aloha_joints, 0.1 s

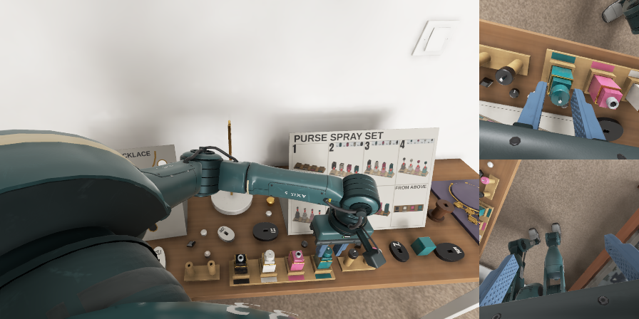R joints -21 137 35 115 -49 77 -137, 373 -242 413, 0 0 -100, 0 -100 0, 110. L joints 52 24 -71 94 -124 94 109, 431 74 91, 0 0 -100, -71 70 0, 32. Torso joints 449. Base. Head 42 42. Camera 91 56 624, 55 50 -67, 67 -74 0
[0.912, 0.412, -1.243, 1.647, -2.163, 1.639, 1.907, 0.29, -0.363, 2.384, 0.605, 2.016, -0.848, 1.342, -2.385, 1.00, 0.449, 0.000, 0.000, 0.000, 0.733, 0.733]

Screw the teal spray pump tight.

[0.912, 0.412, -1.243, 1.648, -2.163, 1.639, 1.908, 0.01, -0.363, 2.384, 0.605, 2.016, -0.848, 1.342, -2.385, 1.00, 0.449, 0.000, 0.000, 0.000, 0.732, 0.733]
